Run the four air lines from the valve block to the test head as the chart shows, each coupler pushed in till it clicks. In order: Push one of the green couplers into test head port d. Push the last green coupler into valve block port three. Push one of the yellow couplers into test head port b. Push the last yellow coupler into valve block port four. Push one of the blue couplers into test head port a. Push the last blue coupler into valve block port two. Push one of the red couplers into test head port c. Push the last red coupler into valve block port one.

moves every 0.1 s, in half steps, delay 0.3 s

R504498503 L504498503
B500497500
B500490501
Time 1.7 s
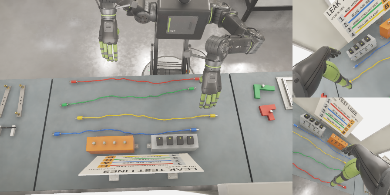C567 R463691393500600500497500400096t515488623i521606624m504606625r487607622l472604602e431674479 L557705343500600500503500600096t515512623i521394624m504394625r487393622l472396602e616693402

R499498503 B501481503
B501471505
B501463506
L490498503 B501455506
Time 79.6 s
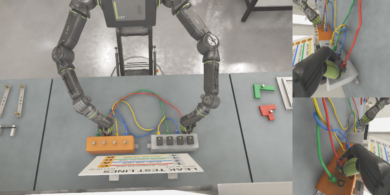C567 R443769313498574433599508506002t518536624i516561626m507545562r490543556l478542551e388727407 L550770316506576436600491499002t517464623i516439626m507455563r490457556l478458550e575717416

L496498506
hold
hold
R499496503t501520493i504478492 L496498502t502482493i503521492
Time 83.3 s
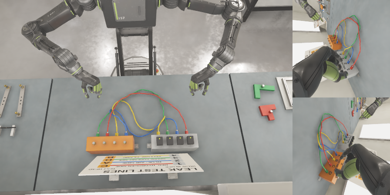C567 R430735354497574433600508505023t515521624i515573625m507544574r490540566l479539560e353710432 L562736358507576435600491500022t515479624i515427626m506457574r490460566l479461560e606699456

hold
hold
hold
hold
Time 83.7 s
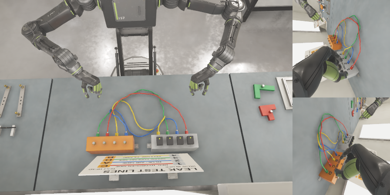C567 R430735354497574433600508505023t515521624i515573625m507544574r490540566l479539560e353710432 L562736358507576435600491500022t515479624i515427626m506457574r490460566l479461560e606699456

hold
hold
hold
hold
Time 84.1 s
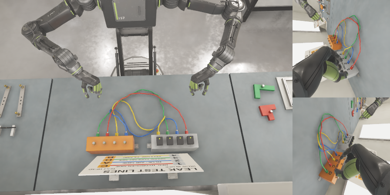C567 R430735354497574433600508505023t515521624i515573625m507544574r490540566l479539560e353710432 L562736358507576435600491500022t515479624i515427626m506457574r490460566l479461560e606699456

done
